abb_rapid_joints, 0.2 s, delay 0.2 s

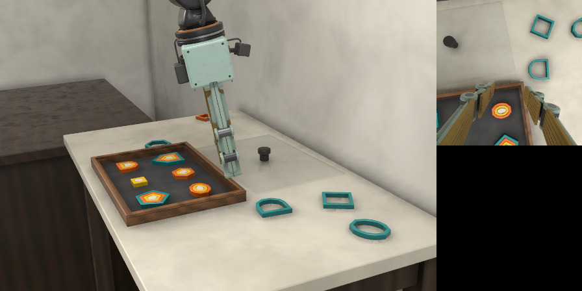R joints 10 65 68 -3 37 8, 1054 -200 80, 17 -6 -98, -28 -96 1, 70. Torso joints 230. Camera 647 -1132 459, 36 87 -33, 92 -39 -3
MoveAbsJ [10.5,64.5,67.9,-3.1,37.5,8.1], vmax, fine, tool0;
g_MoveTo 69.6;
Set_torso [230.0];

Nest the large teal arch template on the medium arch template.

MoveAbsJ [15.5,72.1,50.9,1.7,48.8,-9.8], vmax, fine, tool0;
g_MoveTo 73.6;
